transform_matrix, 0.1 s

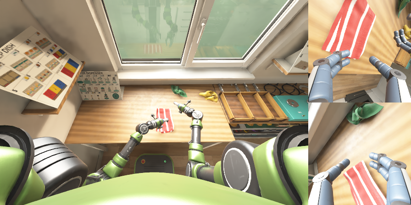R 568 -212 906, 65 17 -74, -37 -78 -50, 46, tips 0 -32 145, 12 31 146, -12 31 146. L 401 -82 902, 30 -48 -83, 35 -75 56, 45, tips 0 32 145, 12 -31 147, -12 -31 146. Base. Head 0 58. Camera 101 -1 1708, 53 0 -85, 0 -100 0
right matrix: 0.667 -0.366 0.649 0.568 -0.596 -0.785 0.170 -0.212 0.447 -0.500 -0.742 0.906; gripper: 0.046; thumb: 0.000 -0.032 0.145; index: 0.012 0.031 0.146; middle: -0.012 0.031 0.146
left matrix: 0.888 0.349 0.299 0.401 0.456 -0.751 -0.478 -0.082 0.057 0.560 -0.826 0.902; gripper: 0.045; thumb: 0.000 0.032 0.145; index: 0.012 -0.031 0.147; middle: -0.012 -0.031 0.146
base: 0.000 0.000 0.000
head: -0.001 1.013

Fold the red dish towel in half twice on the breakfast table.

right matrix: 0.516 -0.450 0.729 0.567 -0.742 -0.660 0.117 -0.218 0.428 -0.601 -0.674 0.906
left matrix: 0.800 0.454 0.393 0.405 0.600 -0.627 -0.497 -0.057 0.020 0.633 -0.774 0.903
